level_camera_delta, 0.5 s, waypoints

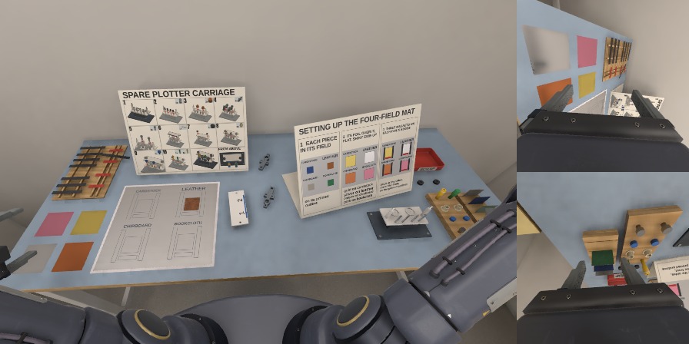R 722 586 342, -3 84 55, -100 0 -6, 65. L -591 534 246, -5 57 82, -3 -82 57, 110. Base. Head -3 50. Camera 664, 0 77 64, 100 0 0

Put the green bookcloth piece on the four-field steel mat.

R498529519500501500500 L500500500 B500500500
